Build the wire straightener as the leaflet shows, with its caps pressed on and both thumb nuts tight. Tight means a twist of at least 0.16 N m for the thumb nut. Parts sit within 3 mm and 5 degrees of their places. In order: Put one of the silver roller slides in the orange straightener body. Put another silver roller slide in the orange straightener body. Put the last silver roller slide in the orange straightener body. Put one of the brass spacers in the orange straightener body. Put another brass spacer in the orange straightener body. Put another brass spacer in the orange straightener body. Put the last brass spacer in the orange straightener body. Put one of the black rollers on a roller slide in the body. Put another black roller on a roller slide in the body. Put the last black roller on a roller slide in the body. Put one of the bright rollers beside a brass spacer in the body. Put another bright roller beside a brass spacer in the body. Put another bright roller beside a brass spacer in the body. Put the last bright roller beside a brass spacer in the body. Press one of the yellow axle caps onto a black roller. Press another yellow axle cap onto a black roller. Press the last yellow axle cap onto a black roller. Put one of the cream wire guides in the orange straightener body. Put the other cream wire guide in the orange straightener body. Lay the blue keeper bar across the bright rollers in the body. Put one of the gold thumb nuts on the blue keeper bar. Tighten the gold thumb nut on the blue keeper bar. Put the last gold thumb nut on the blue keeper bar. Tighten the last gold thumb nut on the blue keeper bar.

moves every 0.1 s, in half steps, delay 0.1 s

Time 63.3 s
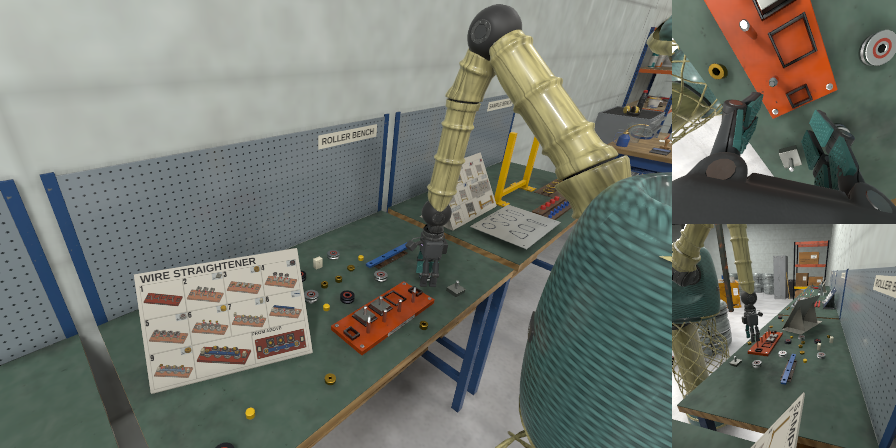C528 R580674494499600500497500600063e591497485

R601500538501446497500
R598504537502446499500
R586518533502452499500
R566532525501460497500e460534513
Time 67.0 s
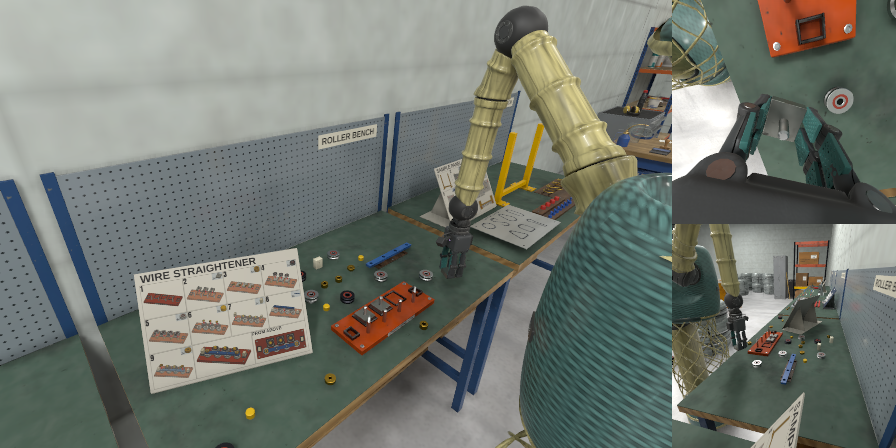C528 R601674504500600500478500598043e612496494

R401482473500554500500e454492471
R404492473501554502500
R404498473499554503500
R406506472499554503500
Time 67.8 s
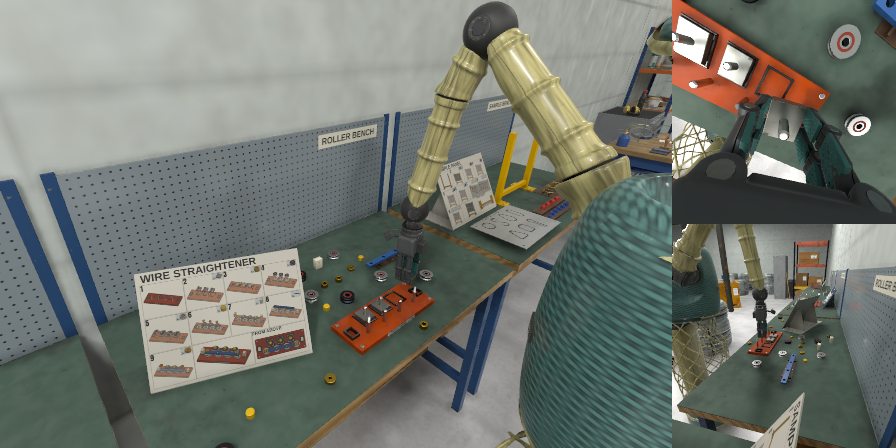C528 R558672492500600500562500578043e584497481

R481546496501520502500
R494530499
R500512500
R502504499
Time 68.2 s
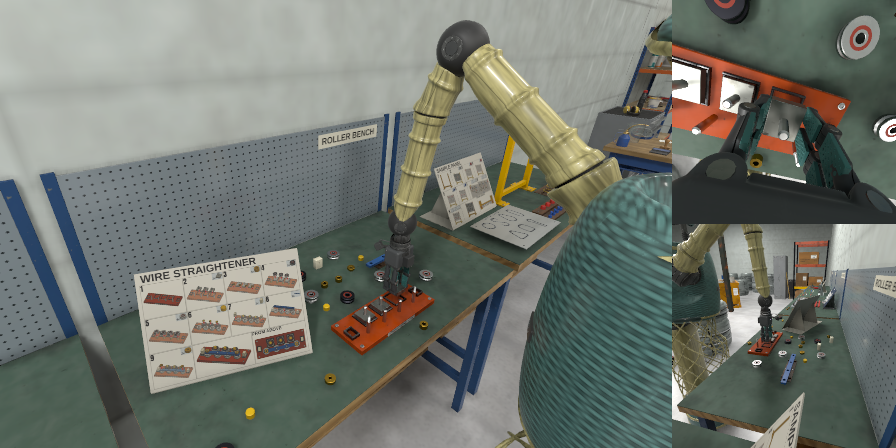C528 R552681491501600500575499567043e572506480

hold
hold
R500498500
hold
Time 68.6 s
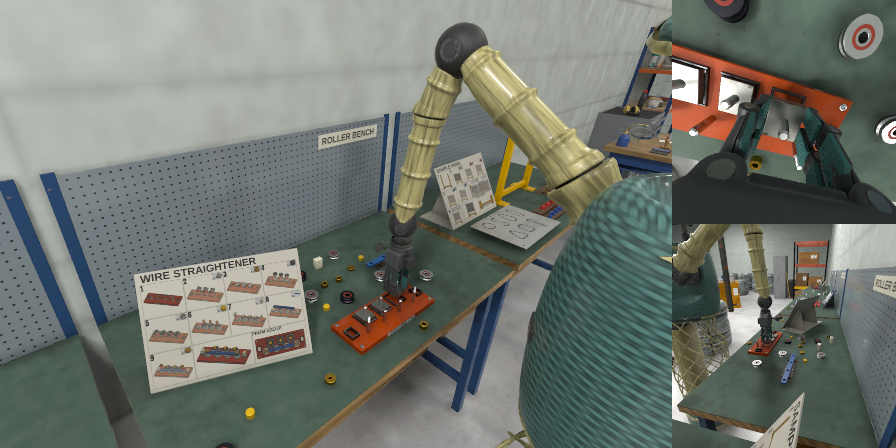C528 R552682491500600500574500567043e572506480

hold
R500502500
R500518500
R498534501500502500500
R497536499
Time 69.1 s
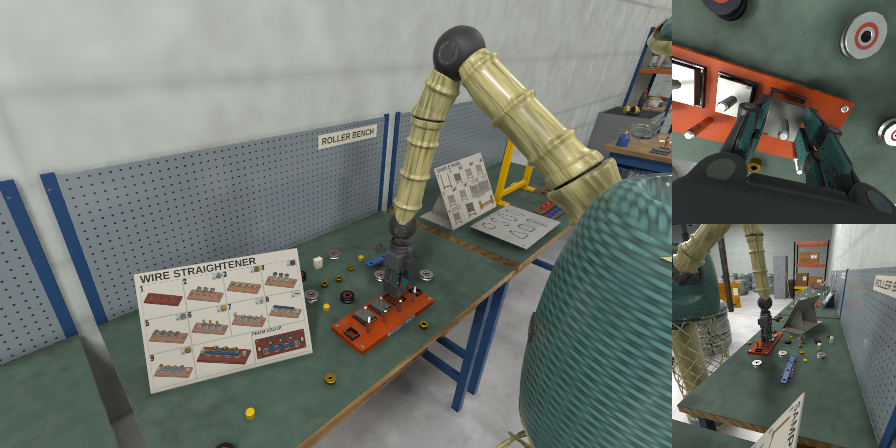C528 R552685491500600500574500567043e571508480

R499528498
hold
R500504500
hold
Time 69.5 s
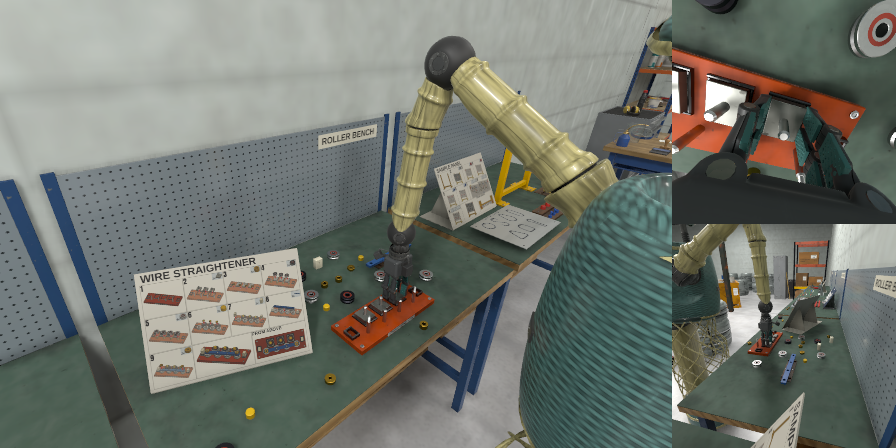C528 R552690491500600500575500566043e567513482

hold
R500500500500500500510
R500500500501500502507
hold
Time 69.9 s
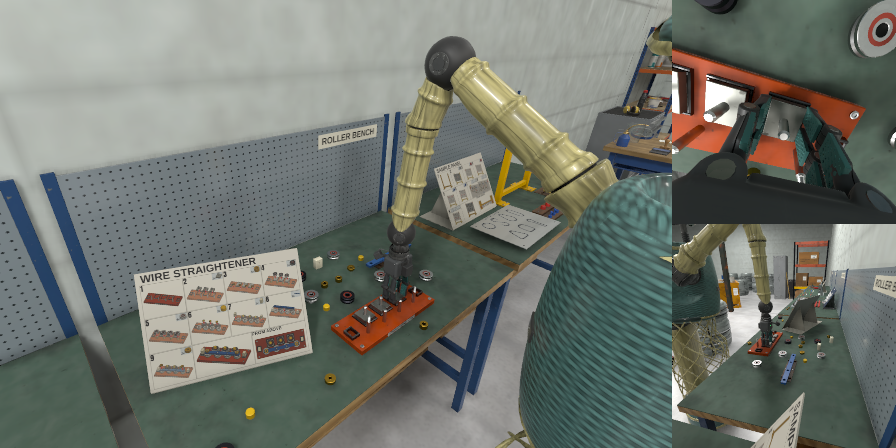C528 R552690491500600500575500566048e567513482

R501500497500500500500
hold
hold
hold
R500472500
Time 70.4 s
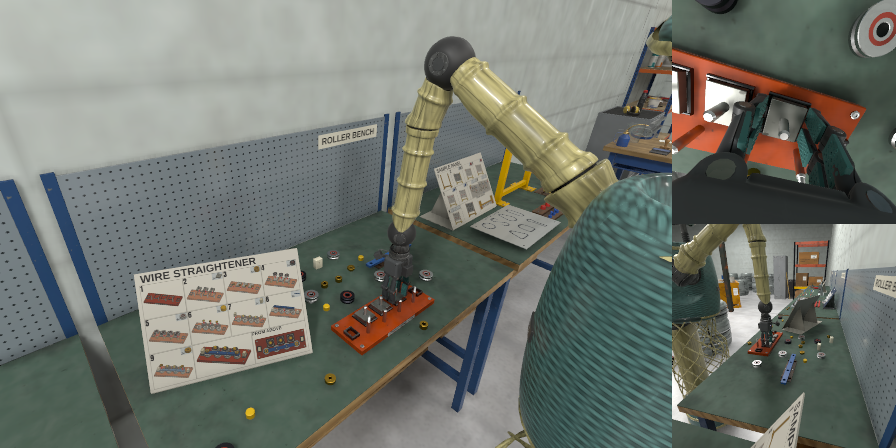C528 R552690491500600500575500566050e567513482

R495446503
R476438514
R450446529500500500495
R424472545
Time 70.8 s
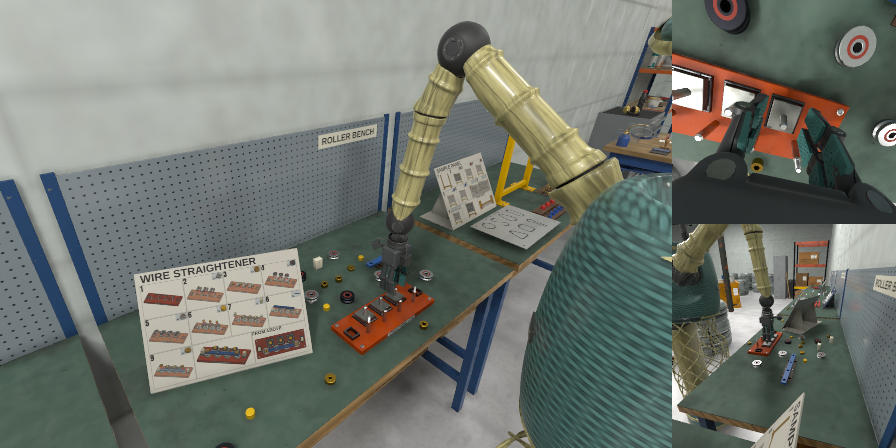C528 R549679493500600500575500566050e573506480

R411498554e501528530
R408510556
R409510558
R409508555
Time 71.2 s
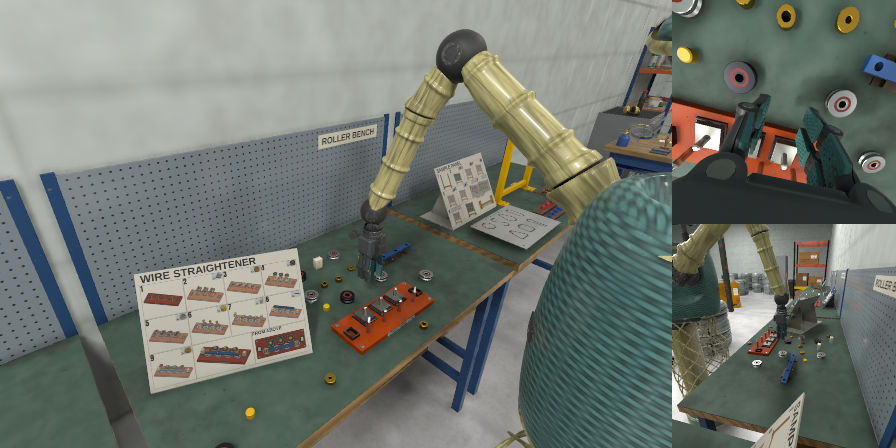C528 R529678505501600500575500566045e574509486

R408510553501498502500
R415516549
R429520541
R461524524
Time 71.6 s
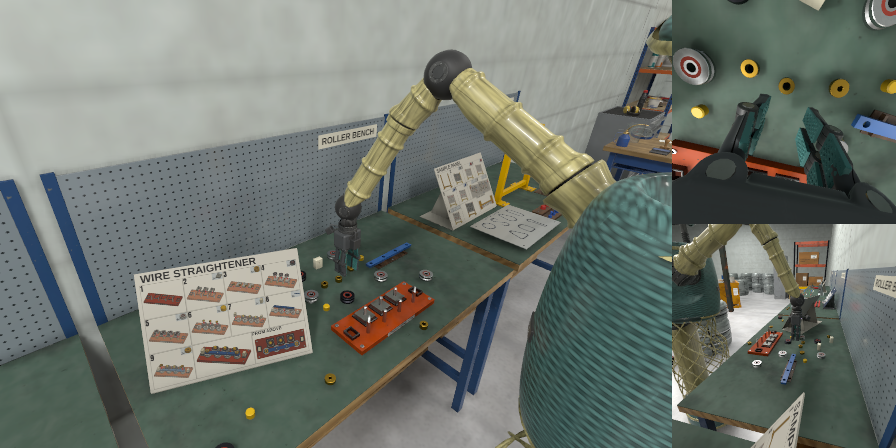C528 R510681516501600500574500567045e569520491

R488526508
R501516497
R501504497
hold
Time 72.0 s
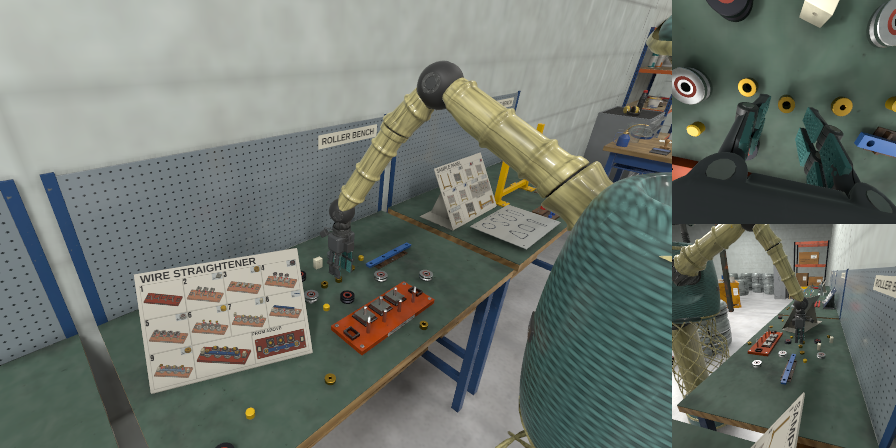C528 R507686518500600500574500567045e566527492

hold
hold
R502514499
R500530500
R500538500
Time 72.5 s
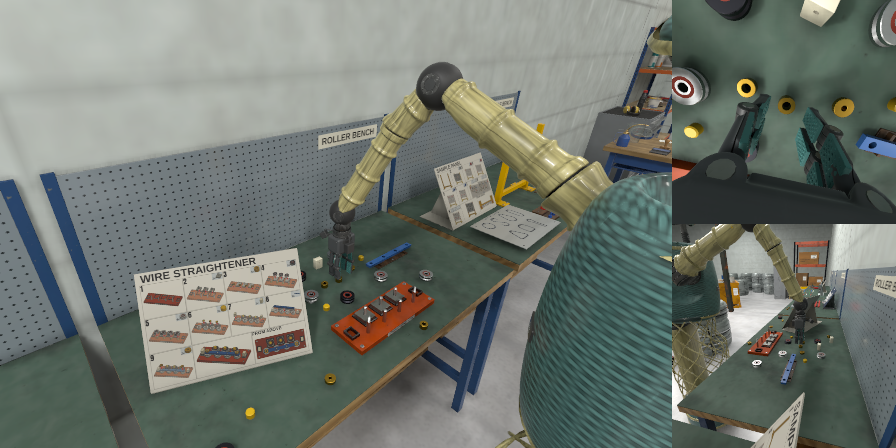C528 R507688518500600500574500567045e566527492

R500536500
R502528499
R499516498
R499508498
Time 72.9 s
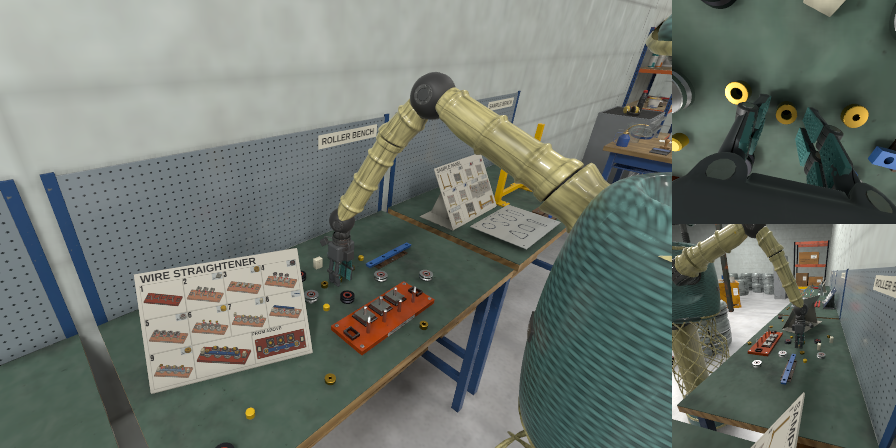C528 R507695519500600500574500567045e563533493

hold
hold
R502498499500500500470
hold
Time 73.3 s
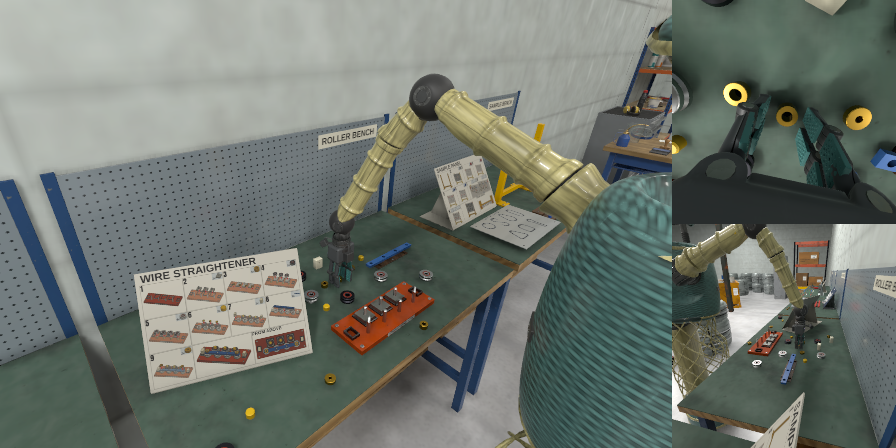C528 R507696519500600500574500567045e562534493

hold
hold
hold
hold
R501476497e514484503
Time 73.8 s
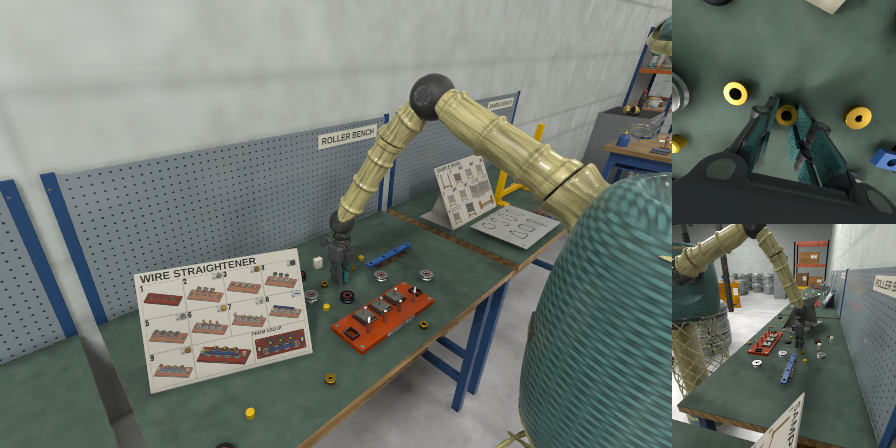C528 R507696518500600500574500567024e562534493

R504452492
R512430479
R520420462
R530428445
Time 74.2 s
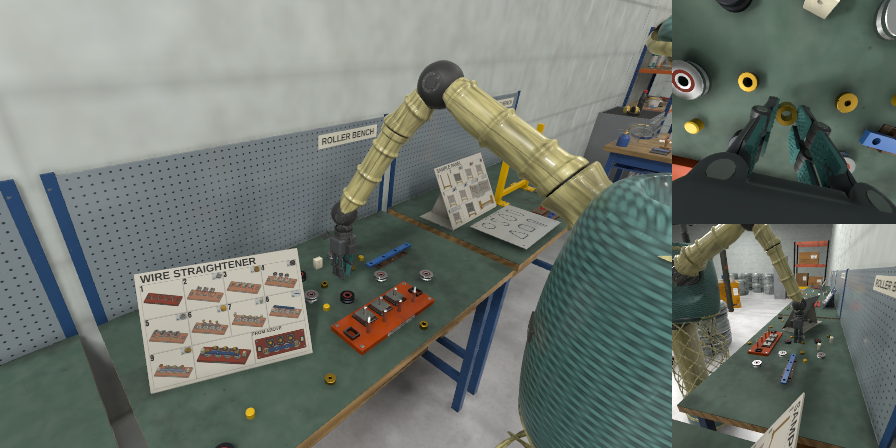C528 R509684516499600500574500567024e566526492

R541444433
R547462424
R548474418
R552486416
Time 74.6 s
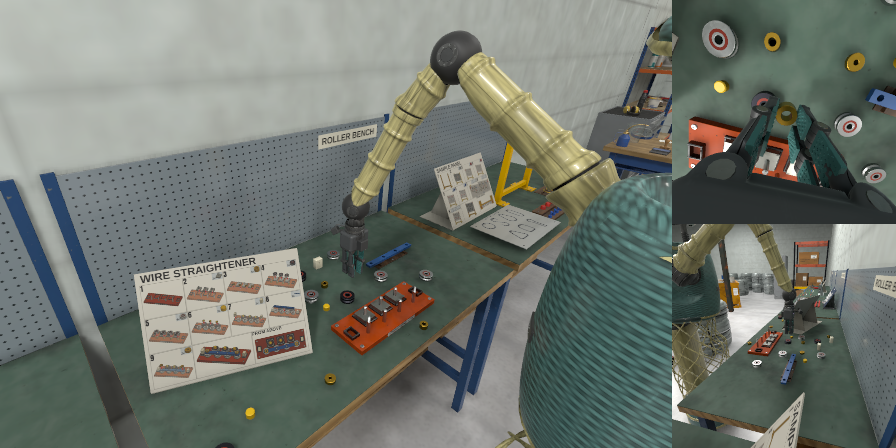C528 R518674501499600501574500567024e570510482

R552492416
R551496414
R551498414
R551498414
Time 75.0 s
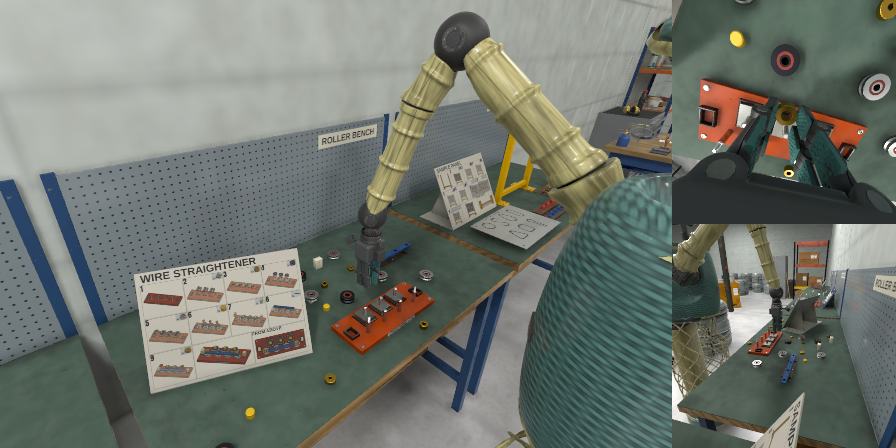C528 R530672482500600501574500567024e568502470

R552500416
R546506425
R536516439
R523522463
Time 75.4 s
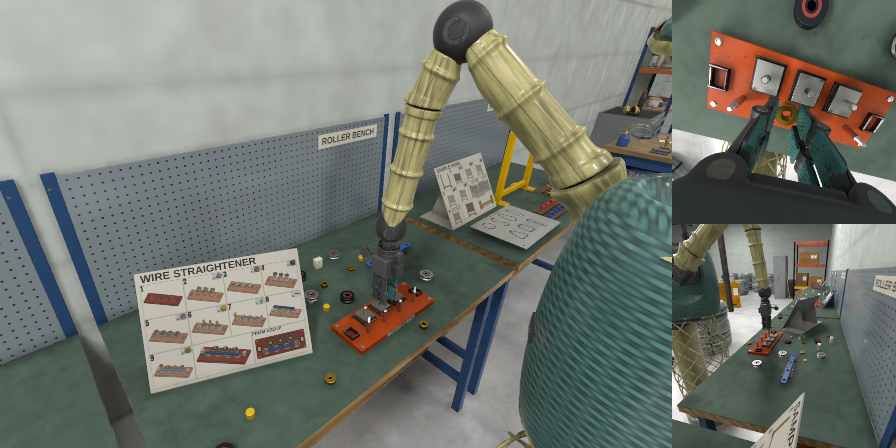C528 R540673465500600501574500567024e564497458

R511522485
R502514496
hold
hold
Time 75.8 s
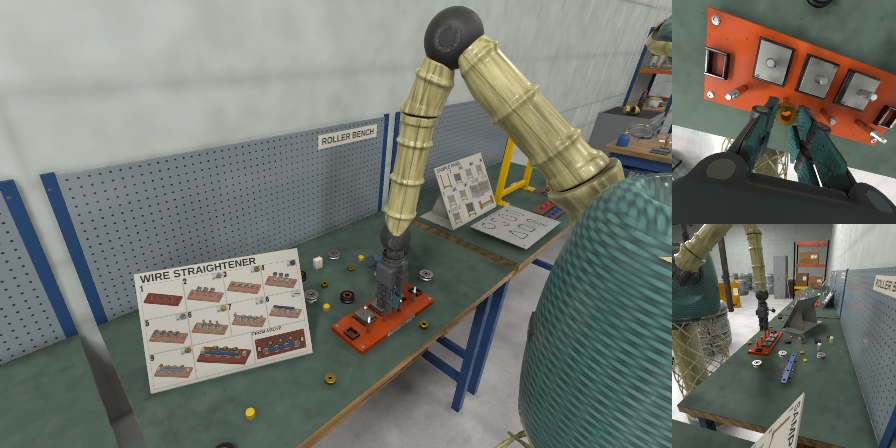C528 R542677462500600500574500567024e559500455

hold
hold
hold
R502514499
R502530499
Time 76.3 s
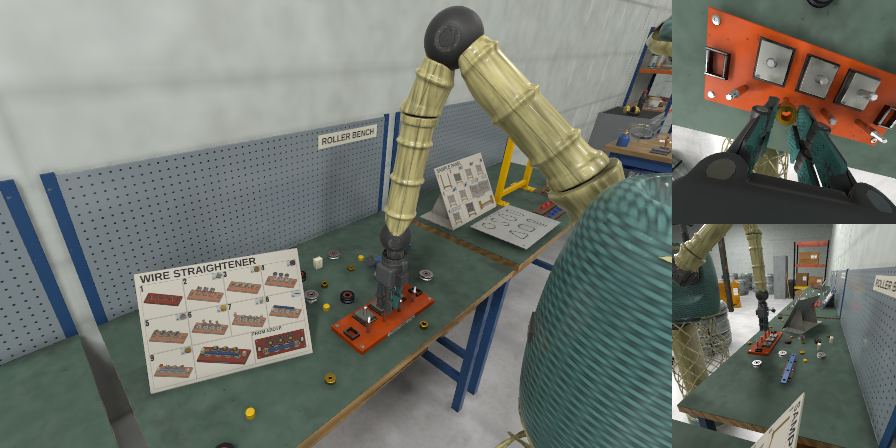C528 R542677461500600500574500567024e559500455

R500538500
R500538500
R502540499
R500538500
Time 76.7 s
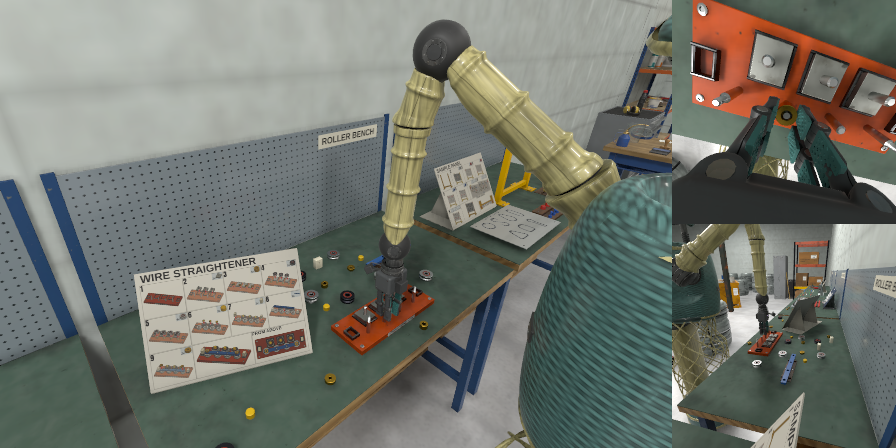C528 R543684461500600500574500567024e553507456

R499530498
R499520498
R500510500
hold
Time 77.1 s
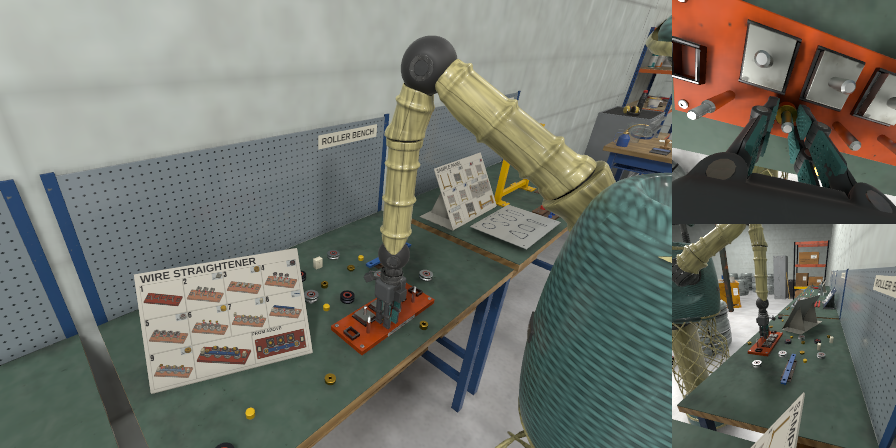C528 R543691461500600500575500567024e549513457

hold
R502502499500500500510
R502502499500500500508
hold
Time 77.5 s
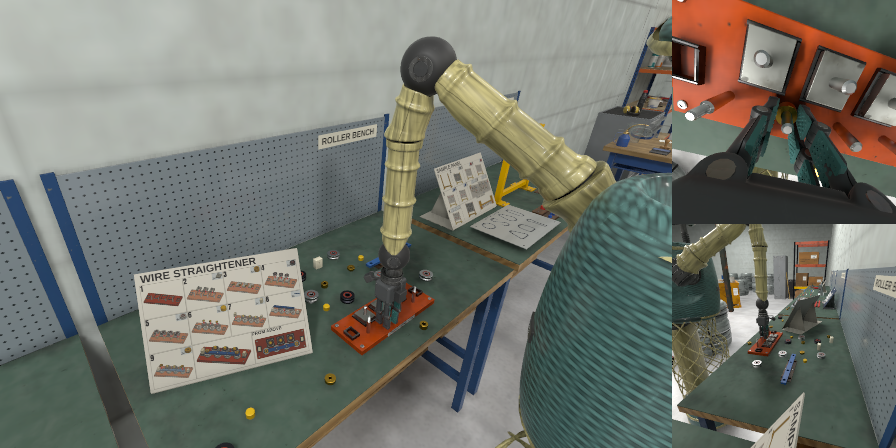C528 R543691461500600500575500567025e548514457

R499500498
hold
hold
hold
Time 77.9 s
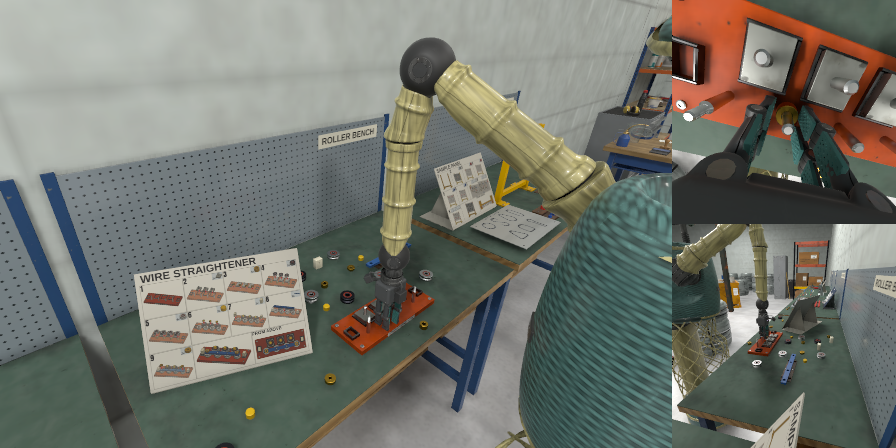C528 R543692461500600500575500567032e548514457

R500472500
R498444501
R487422506
R471418515
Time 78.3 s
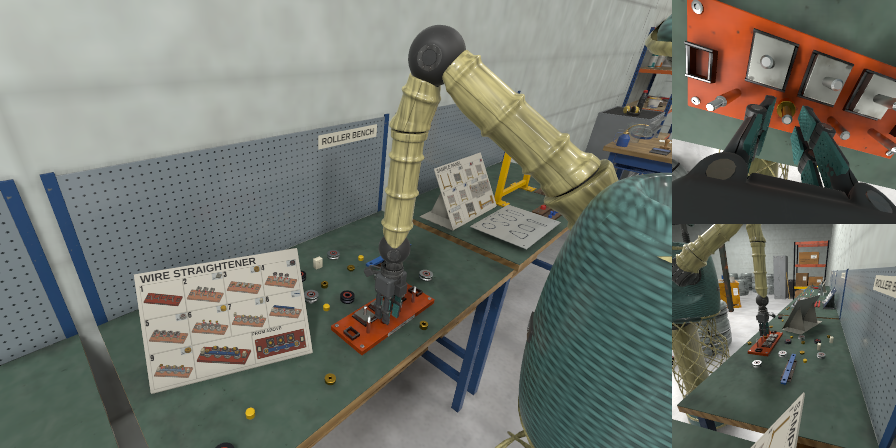C528 R542684462500600500575500567032e552508456

R441446531e547464523
R414480544499500498513e519504538
R404502551
R402508552
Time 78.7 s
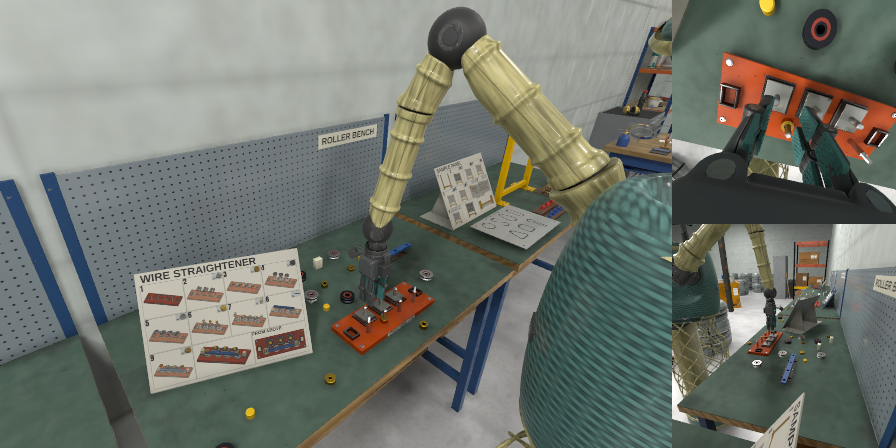C528 R528674469500600500574500567044e562500460

R403506549
R405506548
R405506548
R403508549
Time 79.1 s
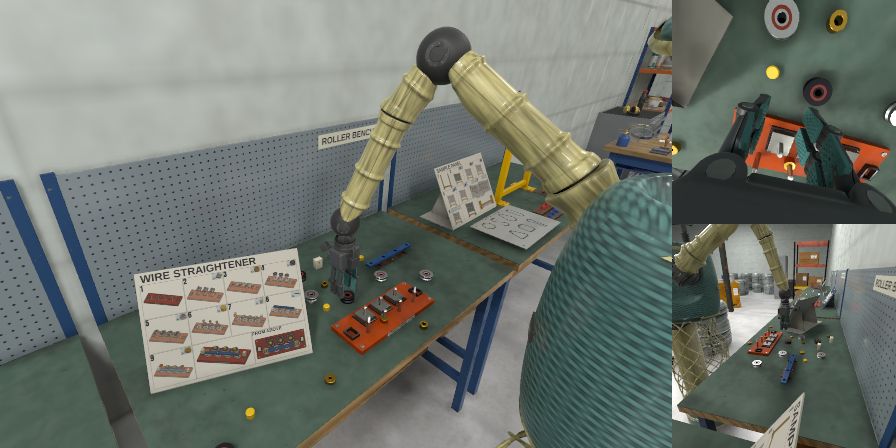C528 R507676480501600500575499567045e558509467

R404508551
R406506550e479554526
R406506547e478558525
R405508548
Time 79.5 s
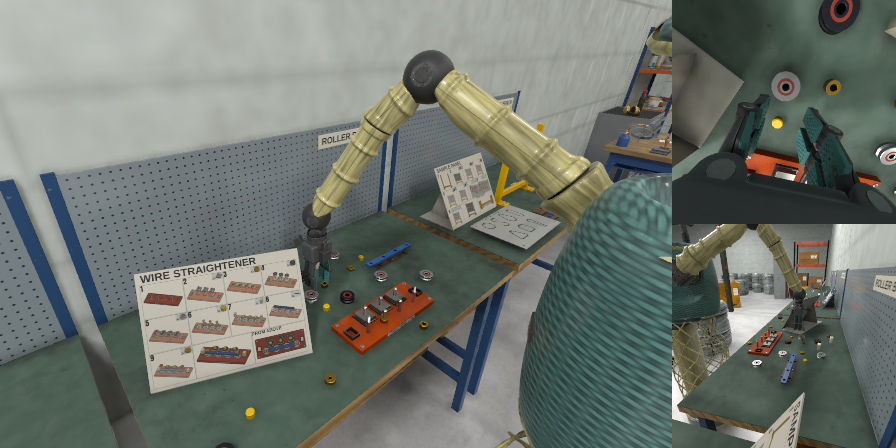C528 R485677491501600500575500567045e553520473

R403508549
R403508549
R405508548
R405506548
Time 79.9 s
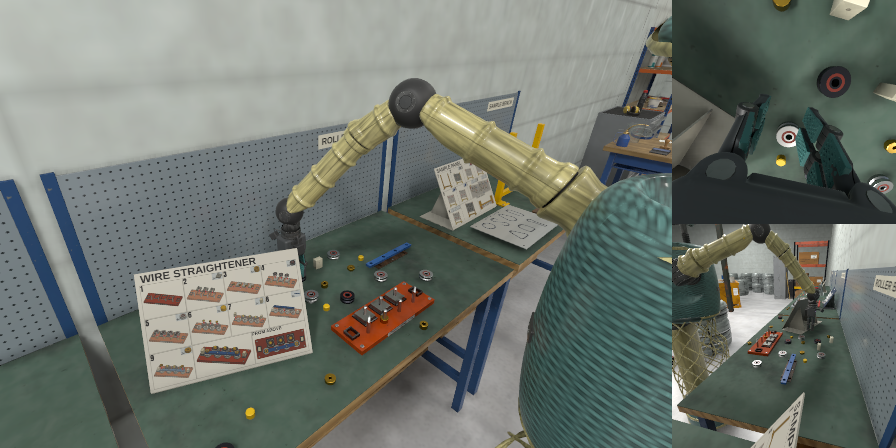C528 R467679501501600500575499567045e547535476

R405508548
R406510547
R413514543
R426518536
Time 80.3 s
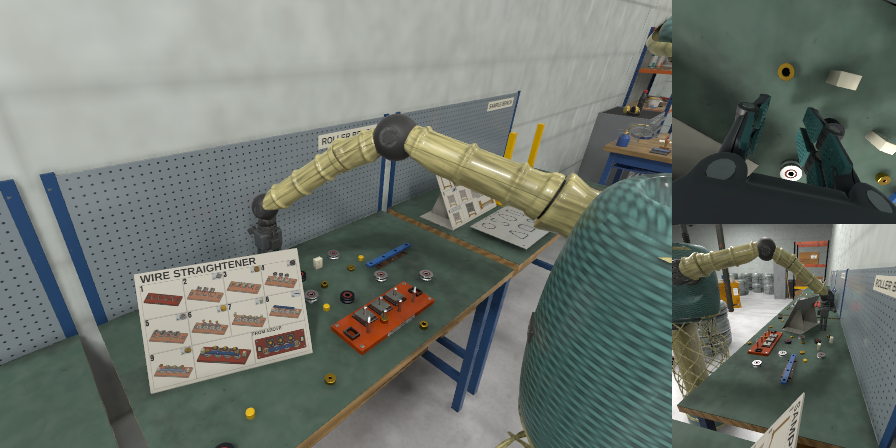C528 R444681514501600499575500567045e539556476

R456526521
R486528505
R499516498
R501504497
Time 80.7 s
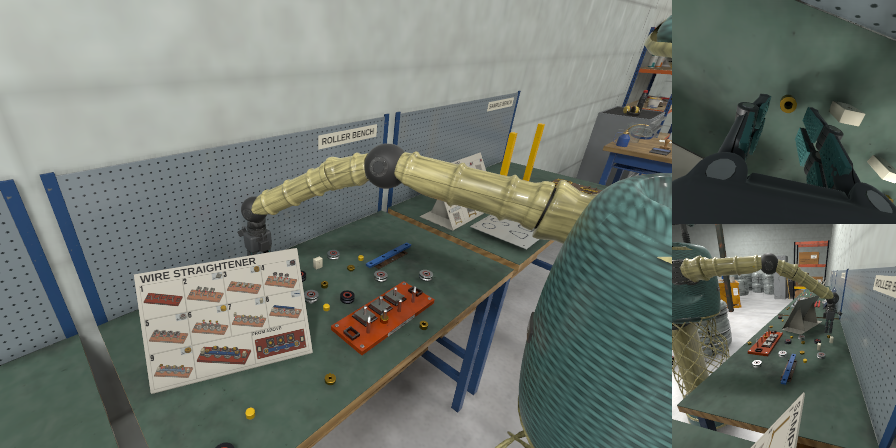C528 R436686518501600499575500566045e534574475

hold
hold
hold
hold
R501514502
